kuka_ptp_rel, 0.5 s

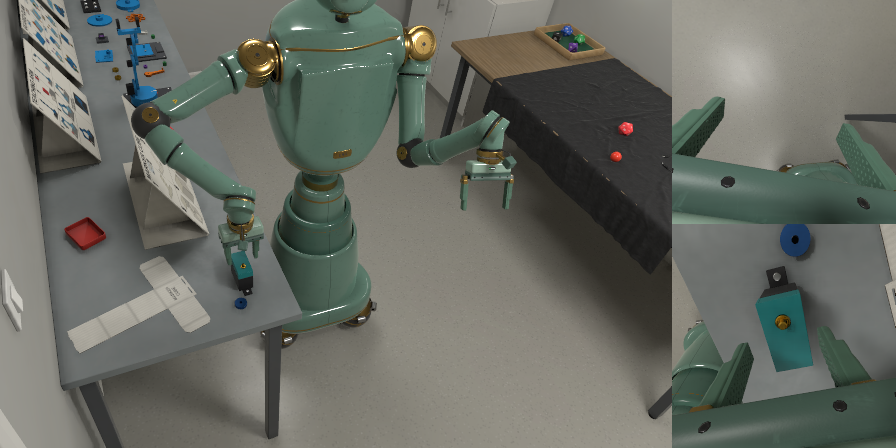R joints 59 74 -89 114 87 -76 66, 341 -367 96, 0 0 -100, 3 -100 0, 64. L joints 34 -10 18 116 64 -157 35, 504 272 263, 46 -12 -88, -25 -97 0, 110. Torso joints 387. Base. Camera 1377 -619 1280, -64 32 -70, 37 92 9

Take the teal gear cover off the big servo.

R: PTP_REL {A1 -1.81, A2 -1.18, A3 -0.52, A4 -2.23, A5 -2.21, A6 2.64, A7 -1.10}
